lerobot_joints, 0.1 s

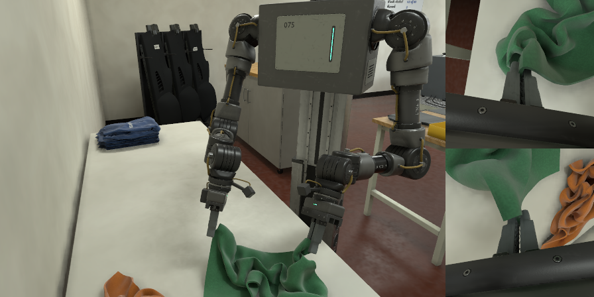R joints 21 2 -33 85 -16 -82 -68, 560 -75 917, 38 2 -92, 82 46 34, 4. L joints 0 12 -34 109 30 -72 -36, 476 180 919, 56 -1 -83, -55 -76 -36, 3. Torso joints 940. Base. Camera 1126 376 1446, -76 -54 -36, -57 82 -2
{"right_j1.pos": 21.4, "right_j2.pos": 2.4, "right_j3.pos": -33.0, "right_j4.pos": 85.1, "right_j5.pos": -16.4, "right_j6.pos": -82.1, "right_j7.pos": -68.3, "right_grip.pos": 4, "left_j1.pos": -0.2, "left_j2.pos": 12.2, "left_j3.pos": -33.7, "left_j4.pos": 109.4, "left_j5.pos": 30.4, "left_j6.pos": -71.8, "left_j7.pos": -35.6, "left_grip.pos": 2, "t1.pos": 940.0, "forward.pos": 0.0, "left.pos": 0.0, "turn_left.pos": 0.0}

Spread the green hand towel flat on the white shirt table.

{"right_j1.pos": 20.6, "right_j2.pos": 5.3, "right_j3.pos": -35.3, "right_j4.pos": 91.2, "right_j5.pos": -13.3, "right_j6.pos": -82.2, "right_j7.pos": -64.4, "right_grip.pos": 0, "left_j1.pos": 3.5, "left_j2.pos": 17.3, "left_j3.pos": -40.3, "left_j4.pos": 111.8, "left_j5.pos": 34.7, "left_j6.pos": -73.1, "left_j7.pos": -38.7, "left_grip.pos": 2, "t1.pos": 940.0, "forward.pos": 0.2, "left.pos": 0.0, "turn_left.pos": 0.0}
